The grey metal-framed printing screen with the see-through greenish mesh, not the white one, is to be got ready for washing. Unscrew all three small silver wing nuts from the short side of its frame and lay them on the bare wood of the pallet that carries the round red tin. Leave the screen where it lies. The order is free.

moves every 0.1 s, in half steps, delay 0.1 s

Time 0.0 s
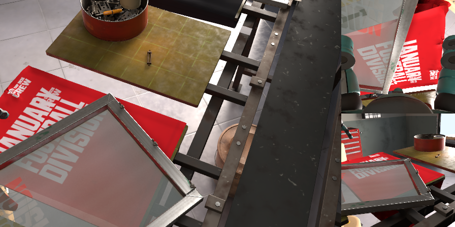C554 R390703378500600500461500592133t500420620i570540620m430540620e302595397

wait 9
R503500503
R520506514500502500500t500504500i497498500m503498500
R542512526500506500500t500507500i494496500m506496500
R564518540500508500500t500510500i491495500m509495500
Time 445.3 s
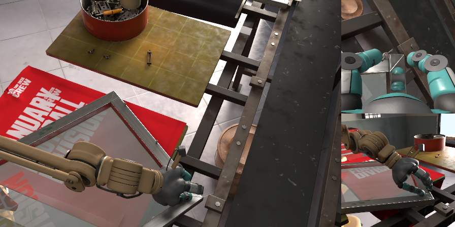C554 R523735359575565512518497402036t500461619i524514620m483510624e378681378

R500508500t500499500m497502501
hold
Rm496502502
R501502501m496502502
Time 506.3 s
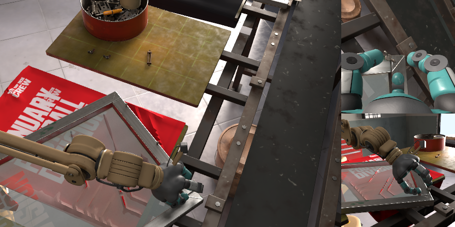C554 R523732359574566511517497402042t500461619i524514620m475514617e378680378

hold
R510498496497512494500
R521496490496524487500
R525500488494530486500
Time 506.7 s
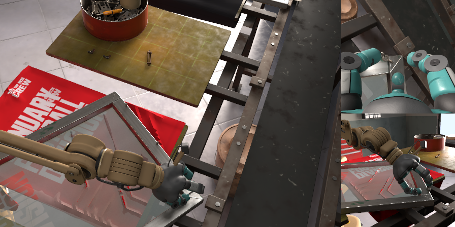C554 R525732358578563504509495401043t500460620i524514620m475514617e378681380

R524502490494528486500
R515510493496518490500
R504516499499508496500
R500514500
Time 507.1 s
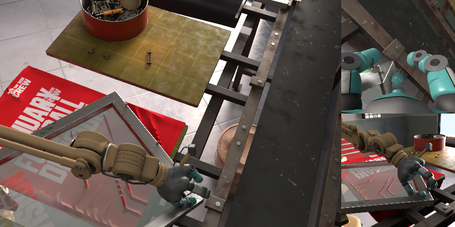C554 R529734356581558492495492400043t500460620i524514620m476514617e380683382

R499510501500498500500
R499510501500486500500
R499508501500474500500t500501500
R497506500500468500500
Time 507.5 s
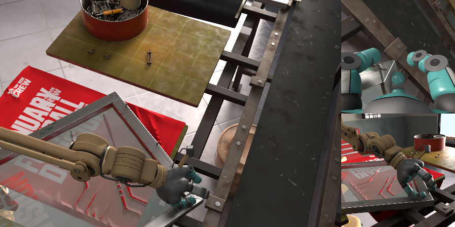C554 R528735357582558499504492400041t500459620i524514620m478512615e380683380

R497506500500466500500t500502500
R497504500500464500500
R497504497501464499500
R497504497501464499500
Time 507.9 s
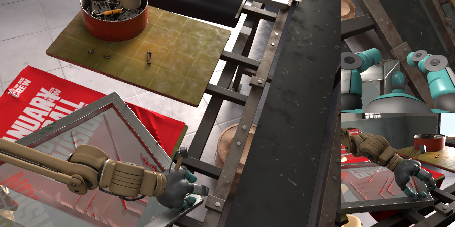C554 R527735357579558518528491404040t500461620i524514620m479512615e380688376

R497504497501466499500t500499500
R497502497501478499500
hold
R500496500501500499500
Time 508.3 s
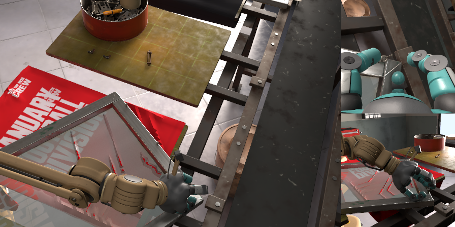C554 R526735357576558530542491410040t500459620i524514620m480512615e381696372

R500488500501508501500t500500499
R494490500502518507500t500501499
R487494502503528511500
R483498503503532514500
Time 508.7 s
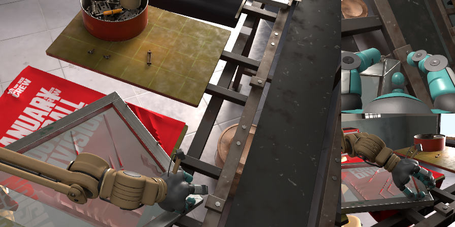C554 R525734357576561522531495405043t500460619i524514620m476514617e380688375

R483502503503532514500
R489508503502520510500t500500501
R496510501
R500508500499502501500
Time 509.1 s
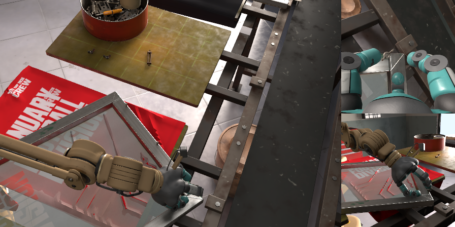C554 R523735357574566511517497402042t500460620i524514620m477513616e379682378

R500506500
hold
hold
Rt500509500
Rt500511503
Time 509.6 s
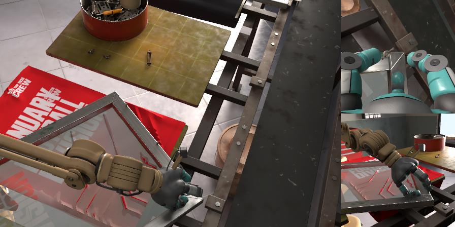C554 R523735357574566510517497401040t500461620i524514620m478513615e379682378

Rt500511503
Rt500511502
Rt500511500
R503504500t500511500
